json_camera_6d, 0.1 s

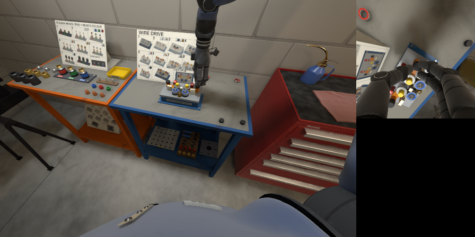R 107 -202 696, 0 64 77, 23 75 -62, 10, tips 0 -17 177, 15 16 178, -15 15 178. Base. Camera 536, 0 -63 -77
{"arm": {"position": [0.107, -0.202, 0.696], "rotation": [0.973, -0.178, 0.147, 0.231, 0.751, -0.619], "gripper": 0.010, "thumb": [0.000, -0.017, 0.177], "index": [0.015, 0.016, 0.178], "middle": [-0.015, 0.015, 0.178]}, "base": [0.000, 0.000, 0.000]}

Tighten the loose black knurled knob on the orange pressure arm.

{"arm": {"position": [0.105, -0.202, 0.696], "rotation": [0.778, -0.487, 0.396, 0.628, 0.604, -0.491], "gripper": 0.010, "thumb": [0.000, -0.017, 0.177], "index": [0.015, 0.016, 0.178], "middle": [-0.015, 0.016, 0.178]}, "base": [0.000, 0.000, 0.000]}
